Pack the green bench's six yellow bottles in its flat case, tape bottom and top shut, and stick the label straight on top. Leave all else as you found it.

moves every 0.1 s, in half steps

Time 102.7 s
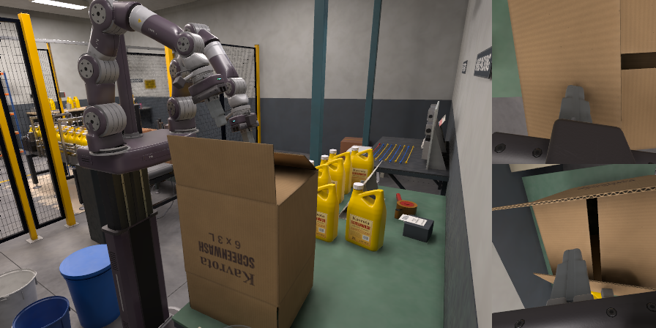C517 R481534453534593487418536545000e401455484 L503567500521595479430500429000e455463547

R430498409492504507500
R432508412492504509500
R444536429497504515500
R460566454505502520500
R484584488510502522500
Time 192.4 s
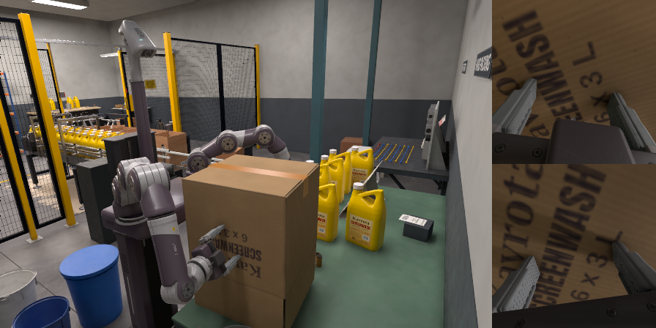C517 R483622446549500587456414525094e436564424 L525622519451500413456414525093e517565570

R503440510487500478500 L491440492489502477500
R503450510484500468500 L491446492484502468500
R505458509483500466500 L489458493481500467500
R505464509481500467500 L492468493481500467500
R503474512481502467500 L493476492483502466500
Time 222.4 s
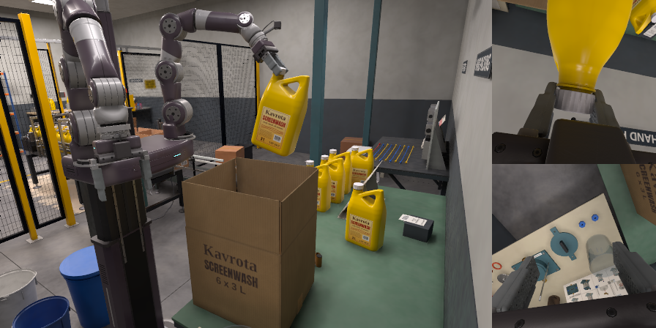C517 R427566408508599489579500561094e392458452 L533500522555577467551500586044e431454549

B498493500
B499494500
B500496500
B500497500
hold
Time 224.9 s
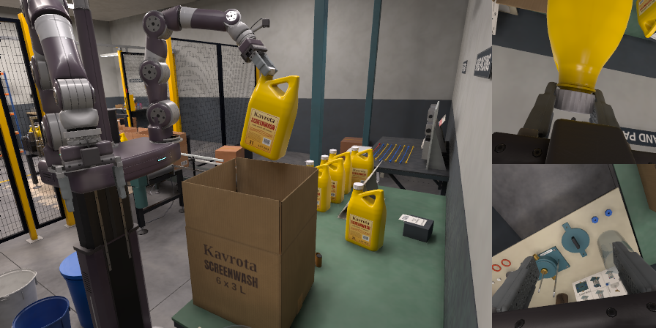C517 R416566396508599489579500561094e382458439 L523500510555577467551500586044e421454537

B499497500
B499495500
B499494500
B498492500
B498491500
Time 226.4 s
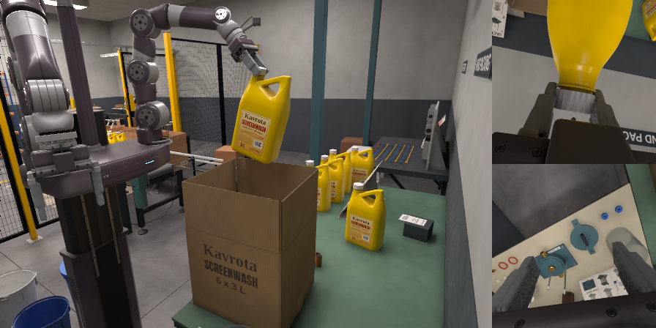C517 R408566386508599489579500561094e373458430 L514500501555577467551500586044e412454527

hold
B500499500
hold
hold
hold
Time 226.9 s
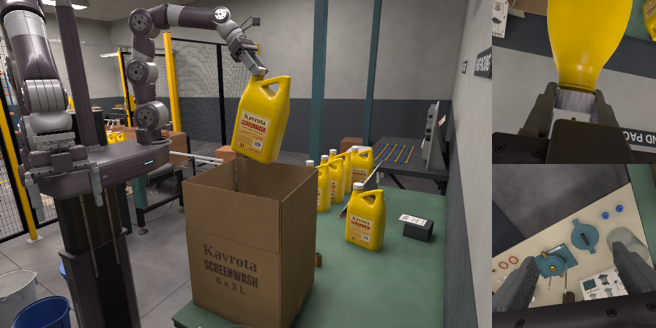C517 R408566386508599489579500561094e373458430 L514501501555577467551500586044e412454527

hold
hold
L484504500501500502500
L482532501503500505500
L480566505508502509500
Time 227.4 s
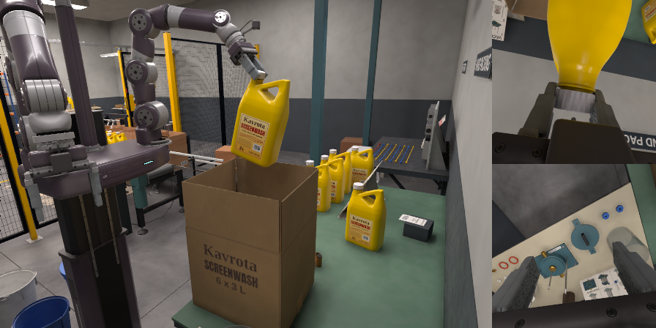C517 R408566386508599489579500561094e373458430 L513505501553578468551500586044e412454527

L478584506511502515500
L475596508514500520500
L474596511515500526500
L476592510517500529500
L477590509518500531500
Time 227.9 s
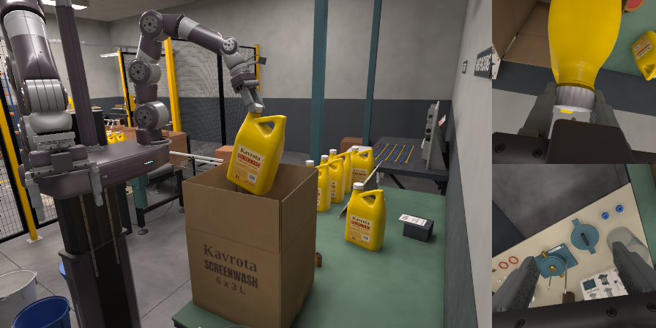C517 R408566386508599489579500561094e373458430 L509534503535591478552500585044e423457525

L476590507519500528500
L476588510518500527500
L476588510516500523500
L477584509512500521500
L479578508508500514500
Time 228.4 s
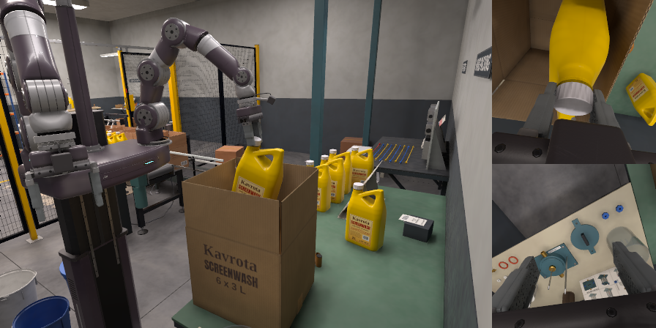C517 R408566386508599489579500561094e373458430 L506563505512599493552500585044e442464520

L482572506505500509500
L485570502
Re502504496 L487568501e555538487
L487568501501500502500
L486568504502500503500
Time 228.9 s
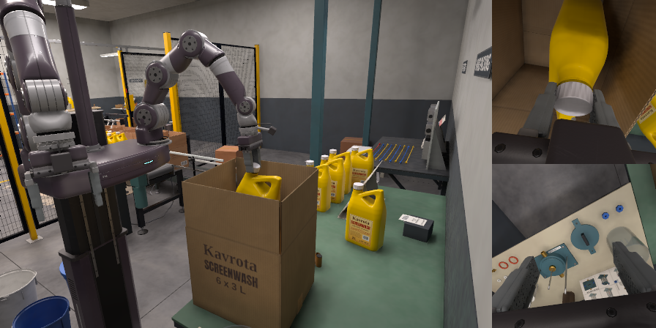C517 R408566386508599489579500561094e373458430 L504588505508600495552500586044e457475517

L485568506505500504500
L487564510507500508500
L490550515505500509500
L493538520504500507500
L496528525
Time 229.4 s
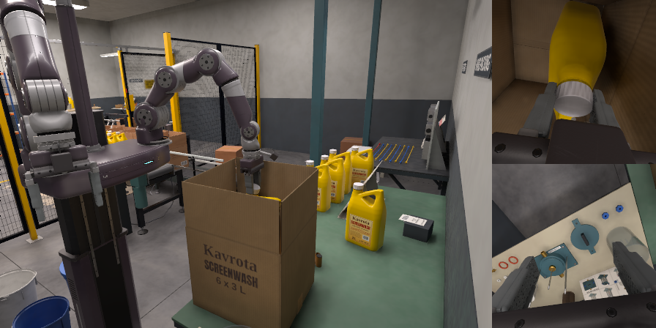C517 R408566386508599489579500561094e372458430 L504609509502600498552501586044e469489516

L499528526503500501500
L499526522503500501500
L493522516502500503500
L486518513502500503500
L477514511503500505500
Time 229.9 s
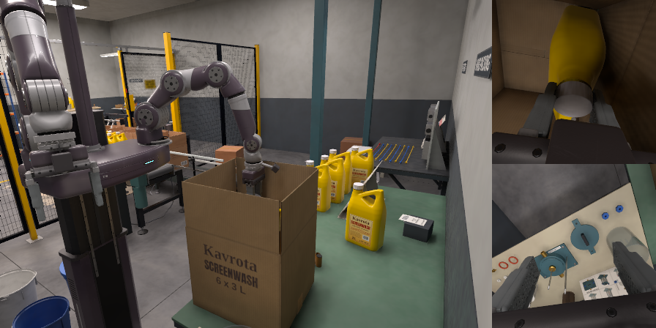C517 R408566386508599489579500561094e373458430 L504621514500600500552500586044e475499518

L463506517505500509500
L451498524509500511500
L447494528510500513500
L445494529510500513500
L447494528507500512500
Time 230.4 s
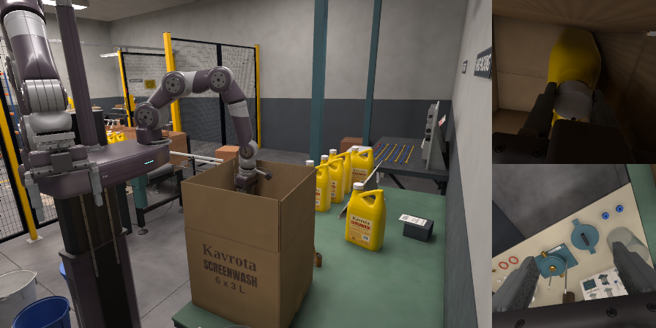C517 R408566386508599489579500561094e372458430 L494627520491599506552500586044e476503519

L450496525505502509500
L458498520503502505500
L465498516
L479494508502500503500
L489508502503500505516
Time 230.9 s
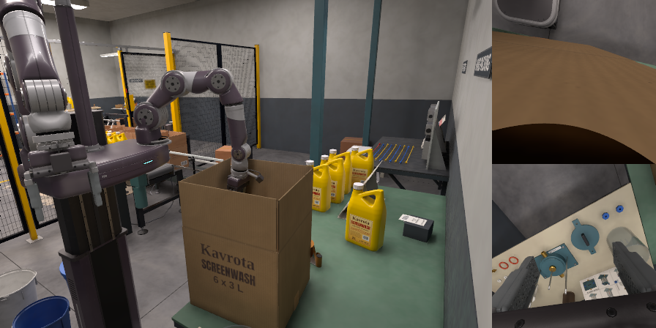C517 R407566386508599489579500561094e373458430 L485629525487599508552500585044e476504522

hold
L495502499
hold
hold
hold
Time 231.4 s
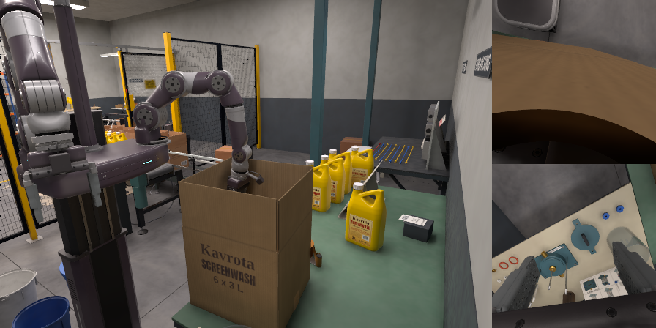C517 R407566386508599489579500561094e373458429 L485630525485599509552500585060e477506521

hold
hold
L497498502
hold
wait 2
R511498487501536495481 L505454493496500493500
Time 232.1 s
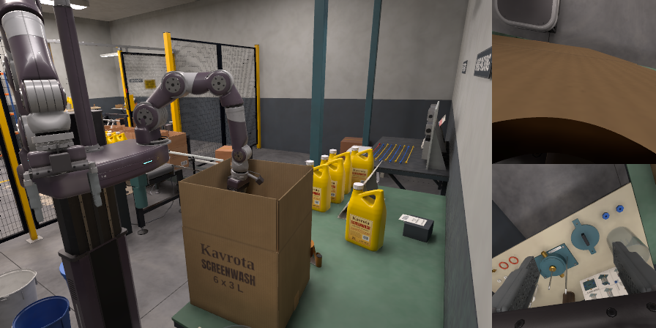C517 R407566386508599489579500561094e373458430 L485631525485598509552500585060e477506522

R525498472504572486500 L513410483493500488500
R529498462504590484500 L520392470490500483500
R526498462506590483500 L521394460489500481500
R529498462506590483500 L520396456491500484500
R533498465505590481500 L518396459493500492500
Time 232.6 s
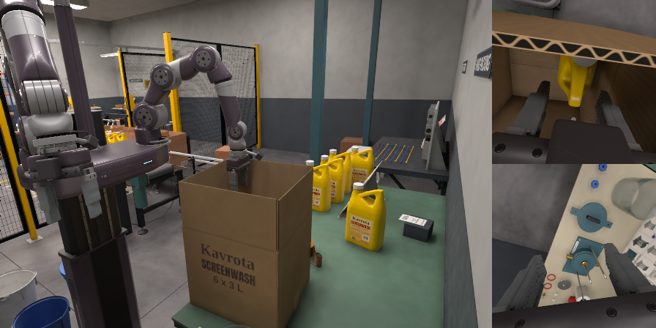C517 R415566377512598486599487491075e377460424 L490606518499600502552499585060e464483520

R534498466507590480500 L516394468
R531498466507588480500 L512390477
R531496466509588479500 L505388488
R531496466509588479500 L499388494
R529496467510588478500 L491398501499500498500
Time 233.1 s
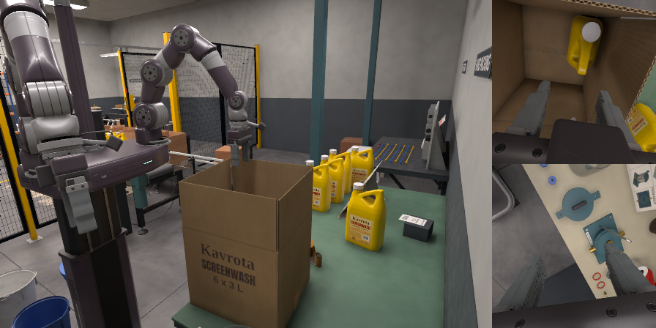C517 R424566367516597482558476422075e382463418 L493578512501600500552500586060e447467520

R531498466512588477500 L481418507499500494500
R531498466512588477500 L454464520498496485500
R532498467512586477500 L435506528497494479500
R532496467514586476500 L450516522497496483500
R532496467514586476500 L478506510
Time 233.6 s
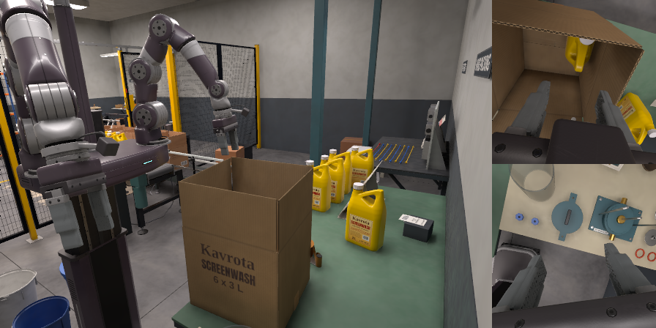C517 R432566358521596479480484404075e386467413 L482570516514599498549495587060e430460524

R535498465515586475500
R534500466514580476500
R520498479509552483500
hold
hold
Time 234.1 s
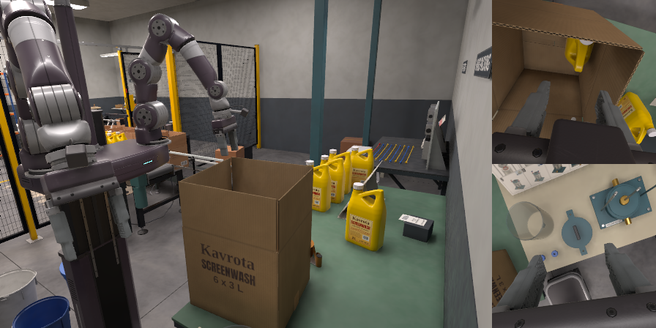C517 R439566351524594477431500428075e390470409 L482571516514599498549495587060e430460524

hold
hold
L500498500
R501500502
R501500502
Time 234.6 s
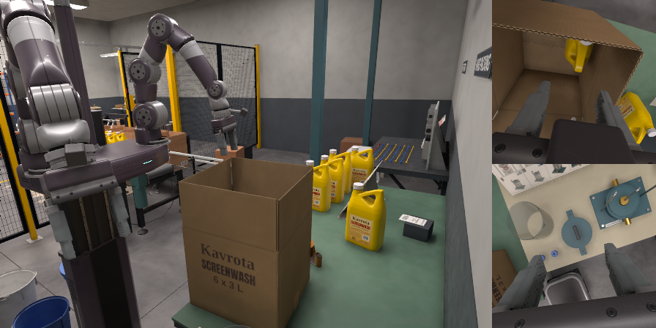C517 R439566352524594476431500427075e390470409 L482570516514599498549495587060e430460524

hold
hold
hold
B500502500
B501506500
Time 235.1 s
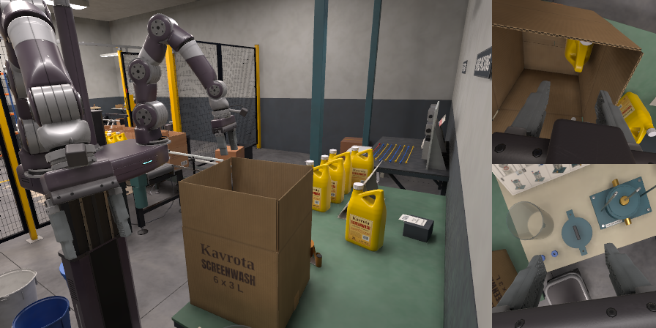C517 R439566352525594476431500427075e390470410 L482570516514599498549495587060e430460524

B502510500
B503514500
B503518499
B504522499
B504526499
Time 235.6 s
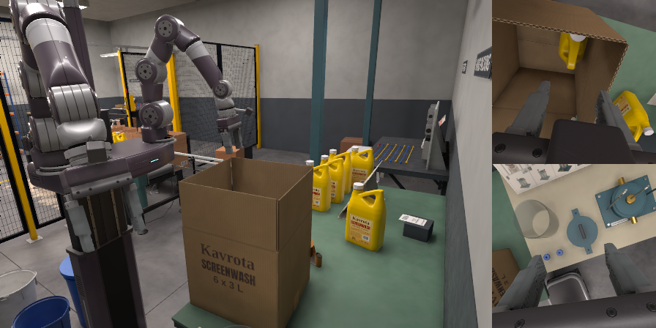C517 R444566358524594476431500428075e395470416 L487570522514599498549495587060e435460530

B505531499
B506535499
B507538499
B507541499
B507545499
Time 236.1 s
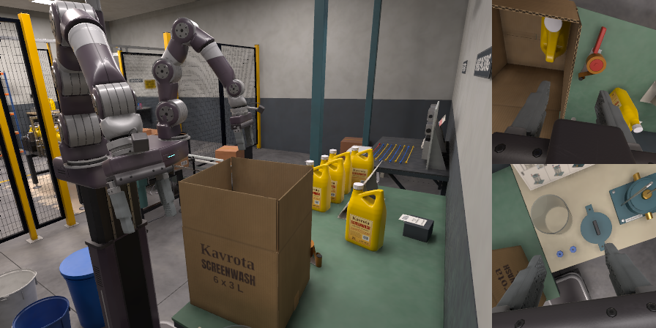C517 R456566372524594476431500428075e407470430 L500570536514599498550495587060e447460544

B508549499
B509552499
B509555498
B510557498
B510560498
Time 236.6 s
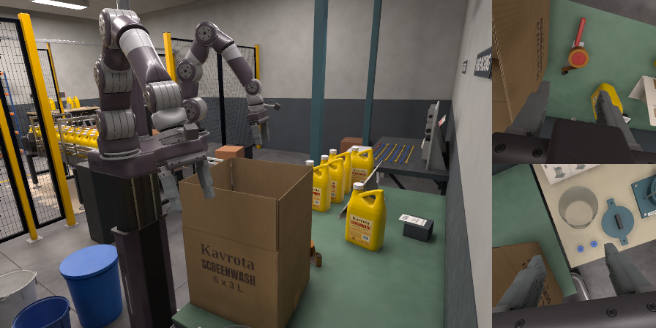C517 R473566393524594476430500428075e424470451 L518570557514599498550495586060e466460565

B511563499
B511566498
B512568498
B512570498
B512571498
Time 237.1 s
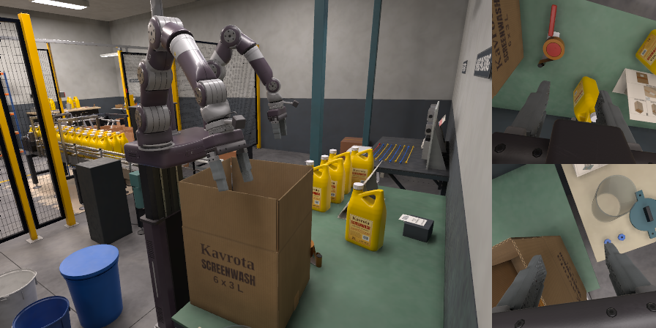C517 R495566419524594476430500429075e447470478 L541570583514599498551495586060e489460592

B512573498
B513574498
B513575498
B513576498
B513577498
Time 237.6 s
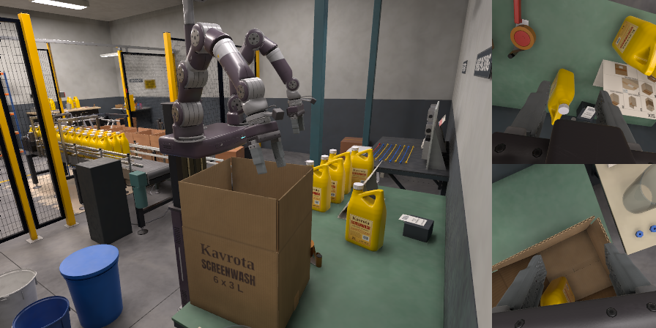C517 R520566449524594476429500429075e472470508 L567570612514599498551495586060e515460621

B513577498
B513577498
B513577498
B513578498
B513577498
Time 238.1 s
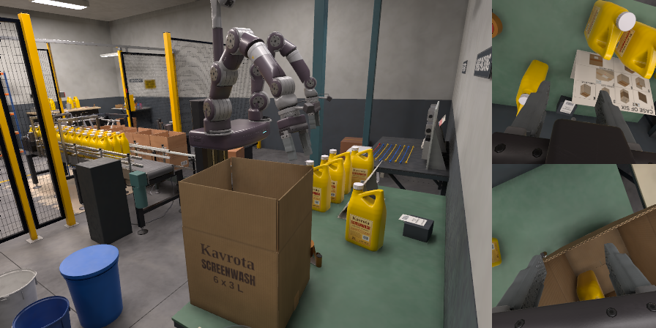C517 R546566479524594476429500430075e499470538 L594570642514599498552495585060e542460652

B513576498
B513575498
B513573498
B512572498
B512571498
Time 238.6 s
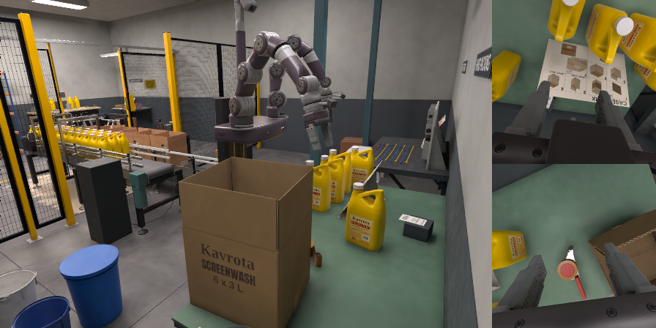C517 R572566508523594475428500430075e525470568 L621570671514599498552495585060e569460681

B512569498
B511566498
B511564498
B511562498
B510560498
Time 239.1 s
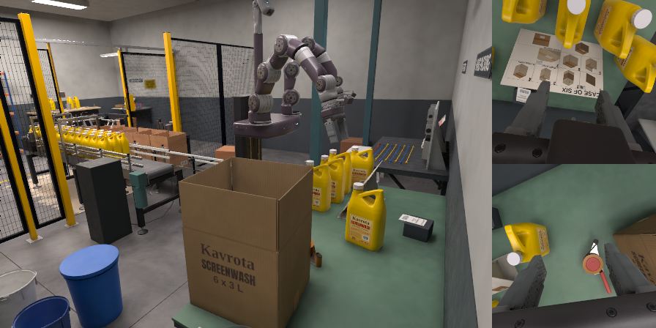C517 R594566534523594475428500431075e548470594 L645570696514599498553495585060e593460706

B509557499
B509553499
B509550499
B508547498
B507544499
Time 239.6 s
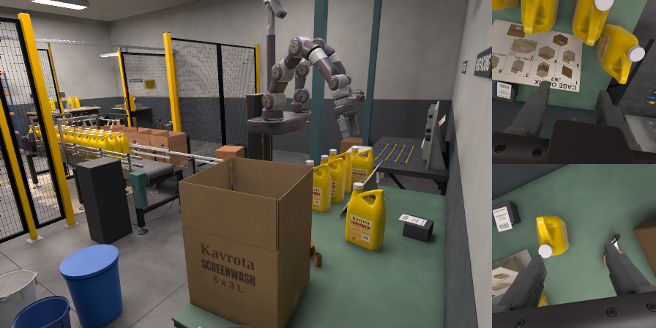C517 R613566555523594475428500431075e566470614 L664570716514599497554495584060e612460727

B507540499
B506537499
B506533499
B505529499
B504525499
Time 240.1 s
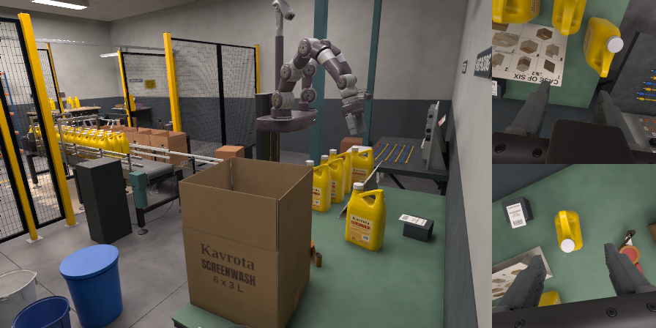C517 R625565568523594475427499431075e579470628 L677571730514599497554495584060e625460740

B503521499
B503516500
B502512500
B501508500
B501504500
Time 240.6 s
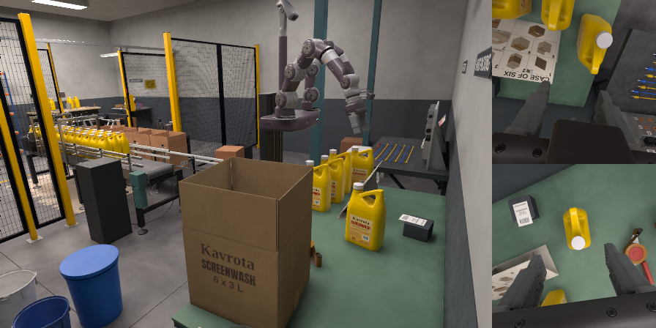C517 R630566574523594475427500431075e584470634 L683571736514599497554495584060e631460746

hold
hold
hold
hold
hold
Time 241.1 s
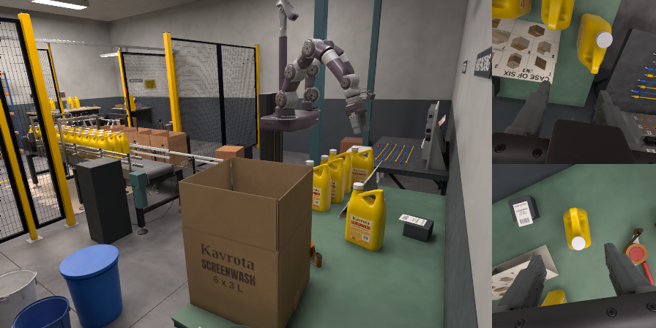C517 R630566574523594475427500431075e584470634 L683570735514599498554495584060e631460746

R498540501
R499582498
R499604498
R498604497
R498604497
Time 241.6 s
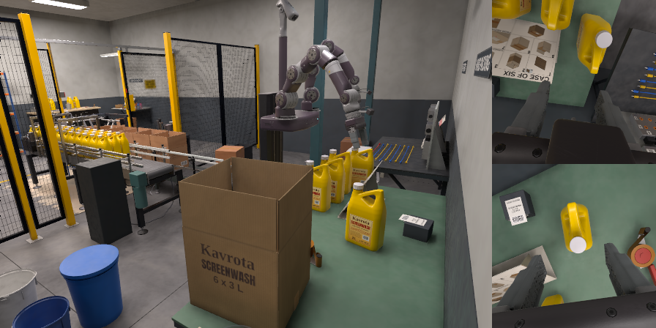C517 R631585573523594476427500431075e590480626 L683570735514599497554495584060e631460746

R499602498
R497602499
R497596499499502498500
R497560499
R498520501
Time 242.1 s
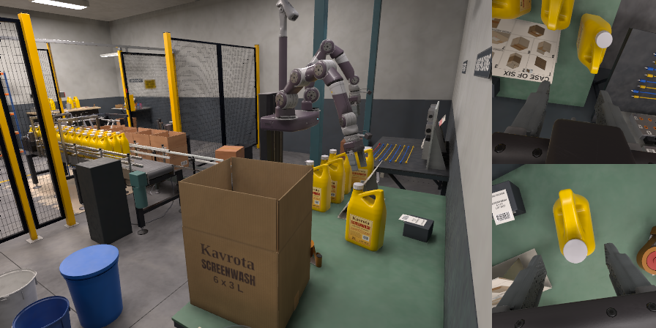C517 R630609572523594475427500432075e596496618 L683570735514599497554495584060e631460746

hold
hold
hold
R499538503
R502576503
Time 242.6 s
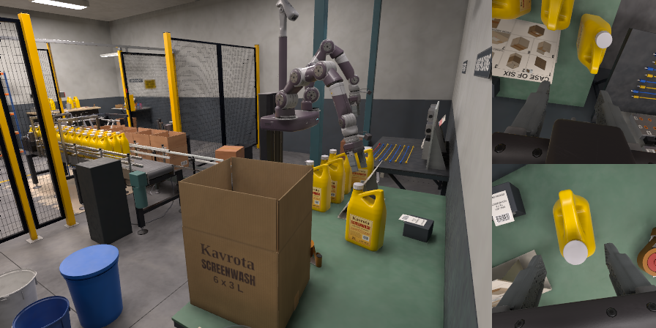C517 R631612573523594475427500432075e596499617 L683570736514599497554495584060e631460746

R502578503
R501556502499500498500
R499544503
R498542504
R498542504
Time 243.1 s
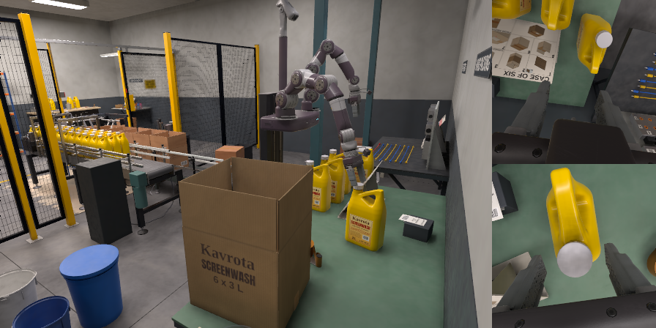C517 R631629573523594475427500432075e597514616 L683570736514599497554495584060e631460746

R498540501
R500526500
hold
hold
hold
